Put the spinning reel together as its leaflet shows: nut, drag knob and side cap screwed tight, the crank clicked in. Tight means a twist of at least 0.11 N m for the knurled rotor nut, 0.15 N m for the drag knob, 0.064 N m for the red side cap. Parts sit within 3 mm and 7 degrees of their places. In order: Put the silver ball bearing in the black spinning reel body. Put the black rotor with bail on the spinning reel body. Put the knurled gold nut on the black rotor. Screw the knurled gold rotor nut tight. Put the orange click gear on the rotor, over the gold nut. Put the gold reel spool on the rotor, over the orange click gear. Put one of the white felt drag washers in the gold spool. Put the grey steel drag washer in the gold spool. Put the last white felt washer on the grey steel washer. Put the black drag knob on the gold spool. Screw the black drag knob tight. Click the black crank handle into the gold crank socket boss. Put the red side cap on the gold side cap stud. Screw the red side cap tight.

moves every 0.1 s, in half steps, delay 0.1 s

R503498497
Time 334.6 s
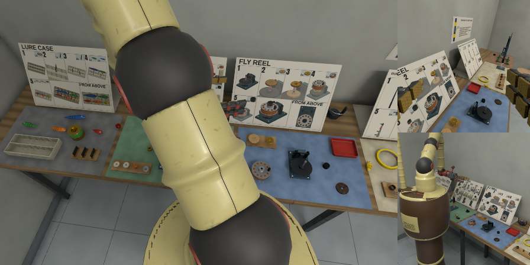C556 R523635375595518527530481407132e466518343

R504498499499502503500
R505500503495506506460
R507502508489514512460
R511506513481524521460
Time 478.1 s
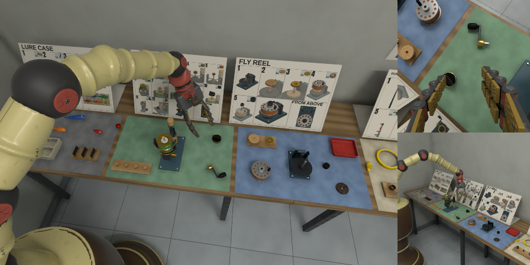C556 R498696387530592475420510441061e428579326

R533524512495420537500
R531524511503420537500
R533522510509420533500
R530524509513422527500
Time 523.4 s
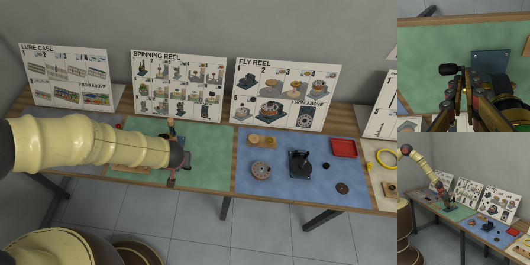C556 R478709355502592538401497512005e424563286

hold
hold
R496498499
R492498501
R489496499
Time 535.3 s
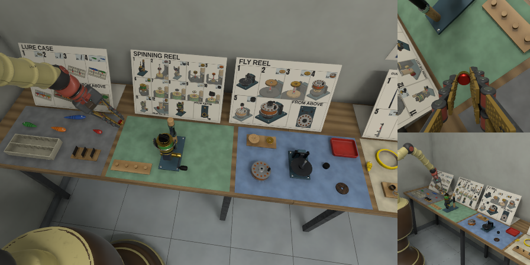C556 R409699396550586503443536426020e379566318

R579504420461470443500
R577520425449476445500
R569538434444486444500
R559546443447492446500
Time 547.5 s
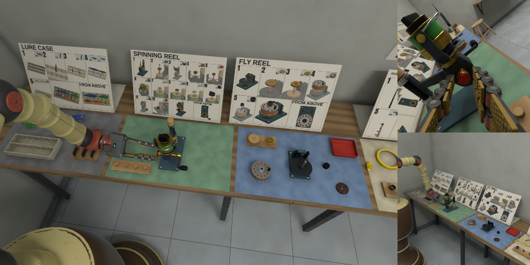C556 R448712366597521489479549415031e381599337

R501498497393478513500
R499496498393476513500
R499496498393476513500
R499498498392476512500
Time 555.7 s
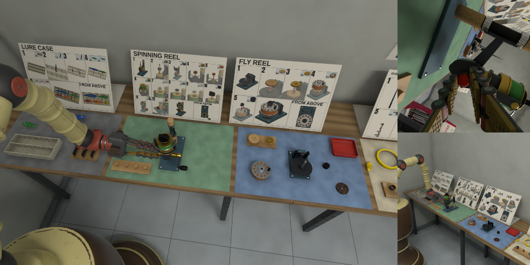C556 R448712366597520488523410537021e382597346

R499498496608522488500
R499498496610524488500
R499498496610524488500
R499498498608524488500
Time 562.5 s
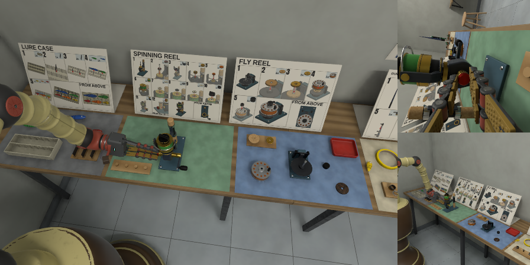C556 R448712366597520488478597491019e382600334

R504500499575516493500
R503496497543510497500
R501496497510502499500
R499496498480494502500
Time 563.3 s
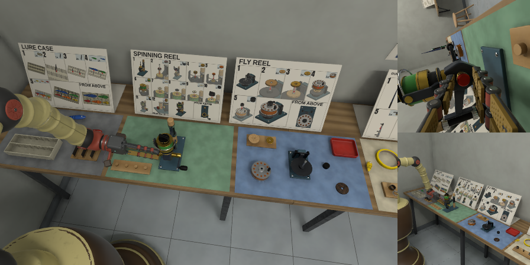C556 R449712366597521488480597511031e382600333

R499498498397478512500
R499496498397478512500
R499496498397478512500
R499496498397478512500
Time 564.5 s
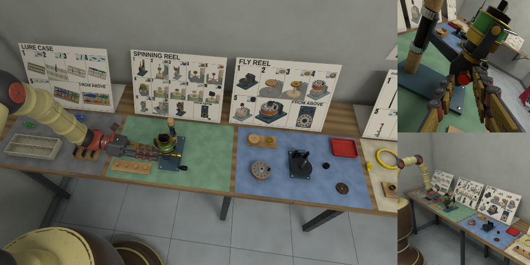C556 R449712366597521488504440420031e382597342

R501498497397478512500
R499496498402478510500
R499496498427484509500
R499496498458490505500
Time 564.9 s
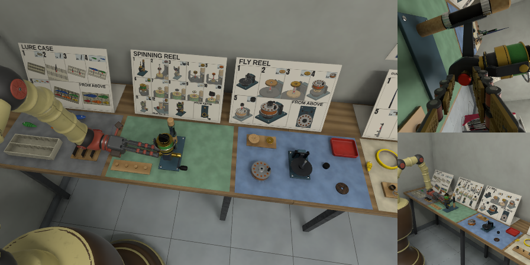C556 R449713366597521488519403483031e382596344

R500496500482496502500
hold
R499498498
R499498498500500500492
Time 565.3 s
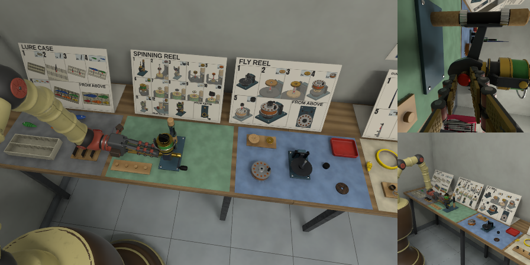C556 R449712366597521488521402504021e382596345

hold
hold
R499498498512502498500
R499498498527506498500
R499498498549510495500
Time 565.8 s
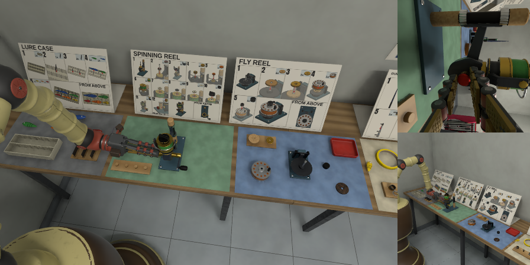C556 R449712366597521488521402501021e382596345

R499498498569514492500
R499498498577516492500
R499498498575518493500
R499498498559514494500
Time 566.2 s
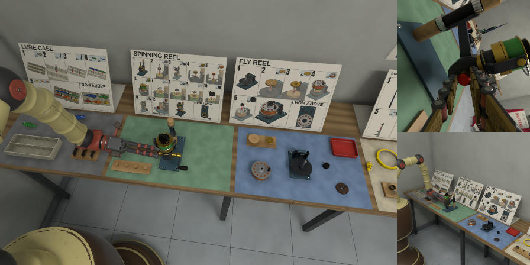C556 R449712366597521489515410458021e382596343

R501498497541510495500
R501498497520504498500
hold
hold
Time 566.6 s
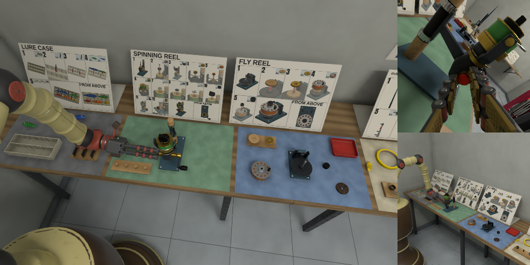C556 R448712366597521489508427432021e382597343

R501498497524506496490
R501498497546510494500
R501498497556512492500
R502498499557514494500
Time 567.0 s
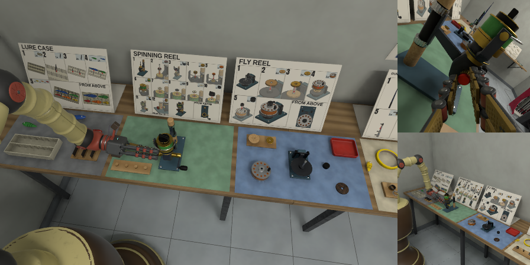C556 R448712366597521489504439421021e382597342

R502498499557514494500
R504498499555512495500
R501498497488498502500
R501498497
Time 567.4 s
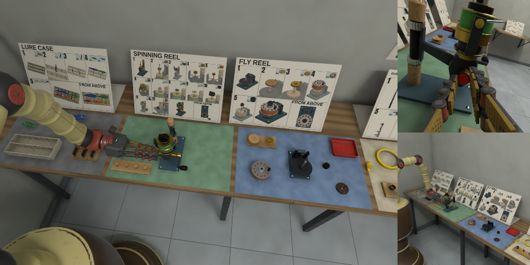C556 R448712366597521489494474404020e382597341

hold
hold
hold
R503498497518504498500
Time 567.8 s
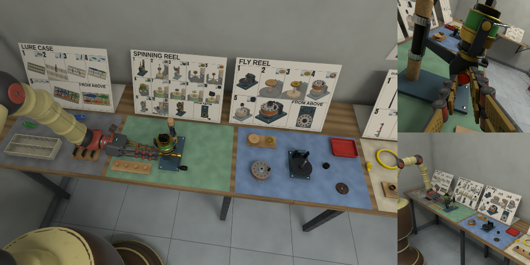C556 R448712366597521488498460408019e382597342

R504498499534508495500
R504498499542510495500
R503498497542510495500
R501498497486496502500
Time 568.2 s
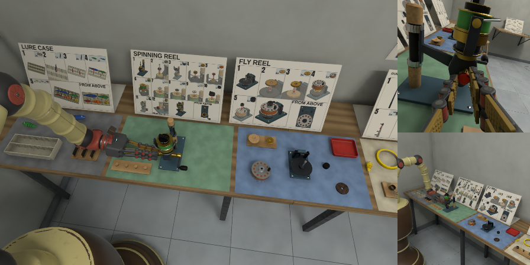C556 R448712366597520488493478403020e382598341

hold
hold
hold
hold
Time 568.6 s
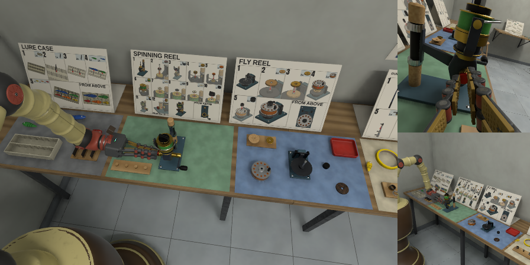C556 R447712366597520489495472404011e381597341

R506500498518504498500
R506500498533506498500
R506500498527506498500
R508500498511502501522
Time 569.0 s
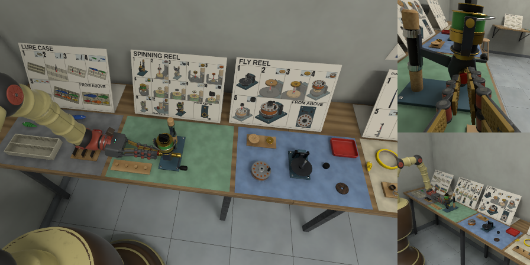C556 R447712366597520489492485401011e381598341

hold
hold
hold
hold
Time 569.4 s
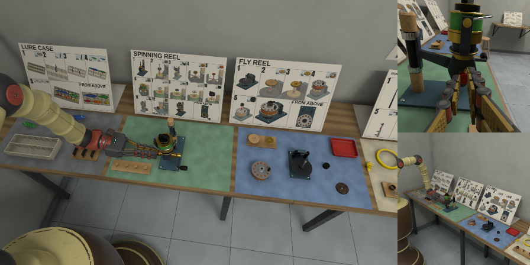C556 R447712366597520489491487401013e381598341

hold
hold
hold
hold
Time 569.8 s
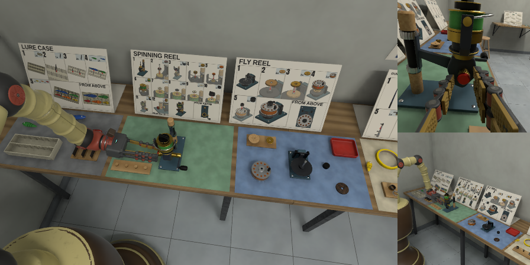C556 R448712366597521489491487401033e382598341

hold
R497496499500500500478
hold
hold
hold
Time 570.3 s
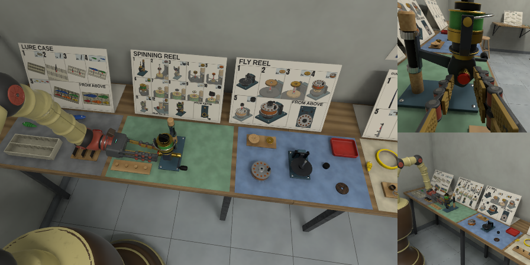C556 R448712366597521489491487401033e382597341

hold
hold
hold
hold
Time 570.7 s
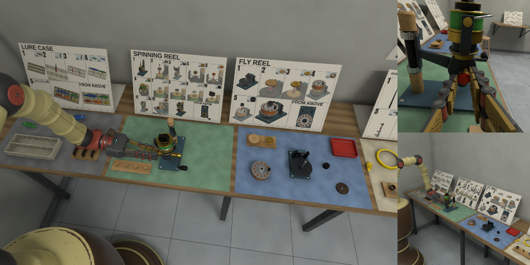C556 R448712366597521489491487401020e382597341

R501498497506502498500
R501498497518504496500
R502498499527506498500
R504498499528508497500
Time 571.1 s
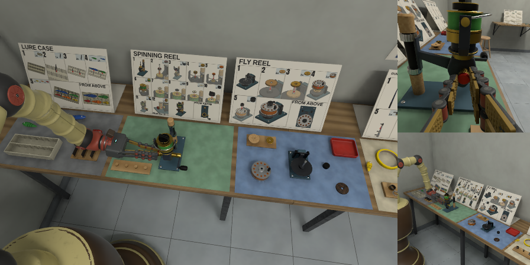C556 R447712366597520489490492401018e381598340

R508498498528506497500
R508500498528506497500
R508500498528506497500
R508500498528506497500
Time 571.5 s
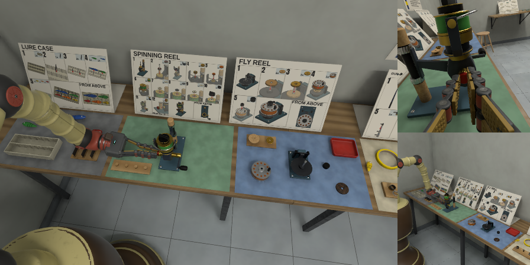C556 R447712366597520489486513402011e381598340

R508498498523504499500
hold
R507498496
hold
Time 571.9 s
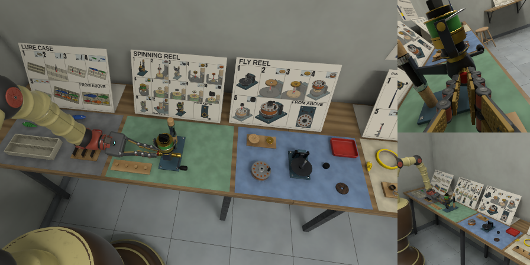C556 R447712366597521489483527405011e381598339

hold
R503500497
R501500497496500499524
R501500497470494503500
R501498497447490506500
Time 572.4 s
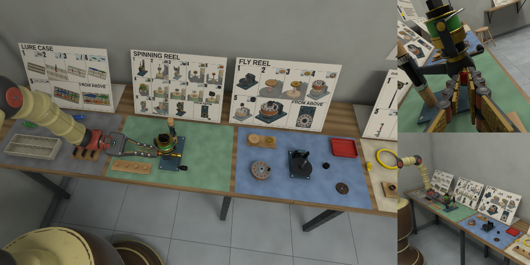C556 R447712366597520489484526405011e381598339

R503498497458492505500
hold
hold
hold
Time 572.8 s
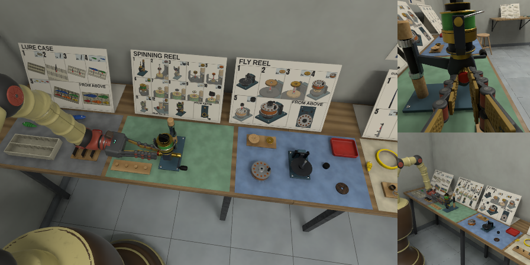C556 R447712366597520488488501401023e381598340

hold
hold
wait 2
R505496496
R510496497500500500503
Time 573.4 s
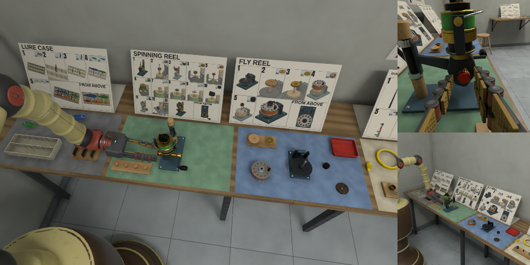C556 R447712366597520488488501401035e381598340

R511498496
R510498497
hold
R501496497500500500496
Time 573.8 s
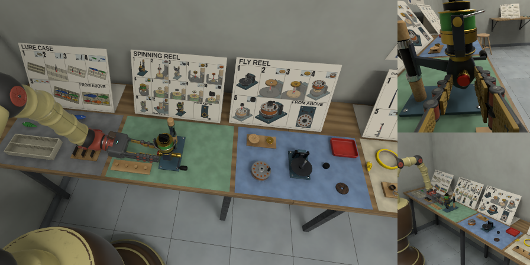C556 R450712366597521488488501401038e383598340

R499496498500500500475
hold
hold
hold
hold
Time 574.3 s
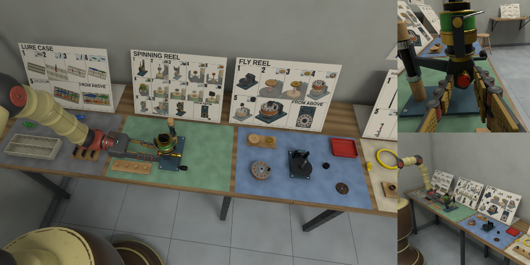C556 R450712366597521488488500401030e383598340

hold
hold
hold
hold
